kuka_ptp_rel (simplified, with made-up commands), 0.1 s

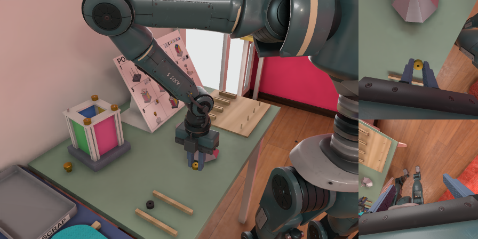R joints 92 52 -62 120 -73 115 -109, 357 -215 428, 0 0 -100, 0 -100 0, 110. L joints -21 99 -54 137 -157 41 40, 120 359 66, 0 0 -100, -61 -79 0, 21. Torso joints 499. Base. Camera -458 493 614, 82 -12 -55, -15 -99 0

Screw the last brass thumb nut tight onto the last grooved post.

R: PTP_REL {A1 0.13, A2 -0.06, A3 0.05, A4 -0.13, A5 0.12, A6 0.12, A7 -0.01}
L: PTP_REL {A1 -0.13, A2 3.96, A3 0.77, A4 -0.37, A5 2.84, A6 -3.75, A7 0.92}
L: GRIP(11.7)
SET_torso({t1 -1.1})
